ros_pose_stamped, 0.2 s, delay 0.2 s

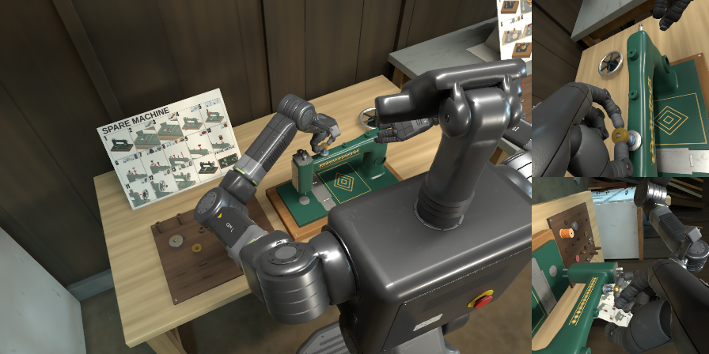R 400 -213 281, 66 32 -68, -27 94 18, 10, tips 15 29 124, 15 64 125, 6 43 75, -10 40 66, -22 39 59. L 472 -73 238, 0 0 -100, -47 88 0, 6, tips 15 -31 107, 21 -61 108, 7 -44 70, -10 -41 63, -22 -40 56. Base. Camera -245 318 1036, 64 -18 -75, -36 -93 -8
right_pose: {position: {x: 0.3996, y: -0.2130, z: 0.2806}, orientation: {x: -0.091, y: 0.912, z: 0.139, w: 0.375}}
right_gripper: {position: 0.0097}
right_thumb: {thumb_x: 0.0148, thumb_y: 0.0292, thumb_z: 0.1244}
right_index: {index_x: 0.0153, index_y: 0.0645, index_z: 0.1253}
right_middle: {middle_x: 0.0063, middle_y: 0.0434, middle_z: 0.0746}
right_ring: {ring_x: -0.0098, ring_y: 0.0399, ring_z: 0.0658}
right_little: {little_x: -0.0217, little_y: 0.0393, little_z: 0.0593}
left_pose: {position: {x: 0.4717, y: -0.0727, z: 0.2384}, orientation: {x: 0.242, y: -0.970, z: 0.001, w: 0.001}}
left_gripper: {position: 0.0059}
left_thumb: {thumb_x: 0.0148, thumb_y: -0.0314, thumb_z: 0.1072}
left_index: {index_x: 0.0212, index_y: -0.0607, index_z: 0.1084}
left_middle: {middle_x: 0.0067, middle_y: -0.0440, middle_z: 0.0697}
left_ring: {ring_x: -0.0099, ring_y: -0.0409, ring_z: 0.0626}
left_little: {little_x: -0.0218, little_y: -0.0396, little_z: 0.0559}
base: {forward: 0.0000, left: 0.0000, turn_left: 0.000}

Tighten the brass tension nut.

right_pose: {position: {x: 0.3997, y: -0.2131, z: 0.2805}, orientation: {x: -0.091, y: 0.912, z: 0.138, w: 0.375}}
right_gripper: {position: 0.0100}
right_thumb: {thumb_x: 0.0147, thumb_y: 0.0296, thumb_z: 0.1244}
right_index: {index_x: 0.0148, index_y: 0.0652, index_z: 0.1259}
right_middle: {middle_x: 0.0062, middle_y: 0.0433, middle_z: 0.0746}
right_ring: {ring_x: -0.0098, ring_y: 0.0402, ring_z: 0.0651}
right_little: {little_x: -0.0216, little_y: 0.0393, little_z: 0.0594}
left_pose: {position: {x: 0.4717, y: -0.0727, z: 0.2380}, orientation: {x: 0.242, y: -0.970, z: 0.001, w: 0.001}}
left_gripper: {position: 0.0000}
left_thumb: {thumb_x: 0.0109, thumb_y: -0.0421, thumb_z: 0.1043}
left_index: {index_x: 0.0236, index_y: -0.0512, index_z: 0.1054}
left_middle: {middle_x: 0.0067, middle_y: -0.0440, middle_z: 0.0689}
left_ring: {ring_x: -0.0099, ring_y: -0.0409, ring_z: 0.0620}
left_little: {little_x: -0.0215, little_y: -0.0401, little_z: 0.0555}
